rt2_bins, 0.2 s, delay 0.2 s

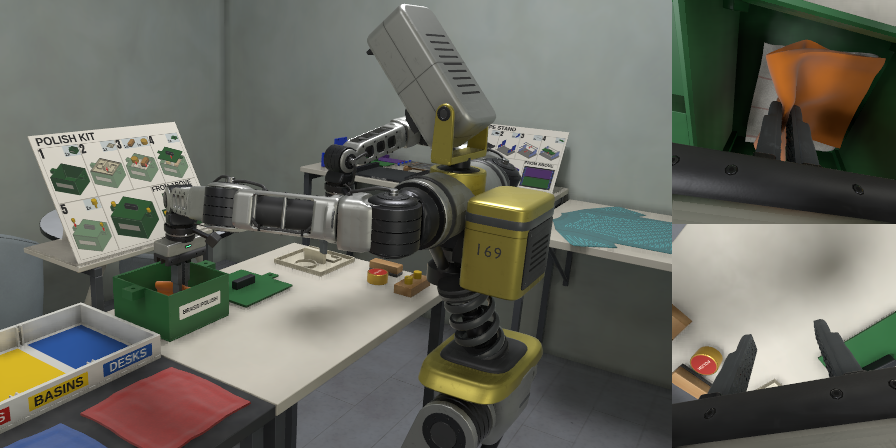R 370 -103 148, 0 0 -100, 42 91 0, 60. L 605 169 65, 4 -1 -100, 0 100 -1, 7. Base. Camera -426 1092 610, 54 -80 -27, -82 -57 4

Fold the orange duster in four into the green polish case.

0 128 128 128 128 128 128 117 128 134 139 128 128 128 239 128 128 128
